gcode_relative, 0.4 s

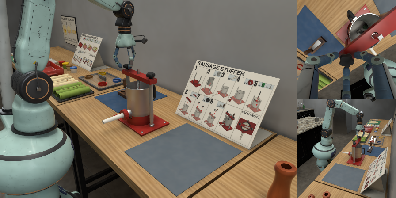R 413 29 269, 0 0 -100, -95 -32 0, 45, tips 0 -31 146, 26 15 146, -27 15 146. Base. Camera -196 -913 566, 57 72 -40, 78 -62 -3

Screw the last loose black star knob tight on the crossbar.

G91 G1 X-0.1 Y-0.5 Z-0.6 A0.1 B0.2 C23.2 S48.5
M100 (thumb) 0.0 -1.4 0.0
M100 (middle) -0.8 1.1 0.1
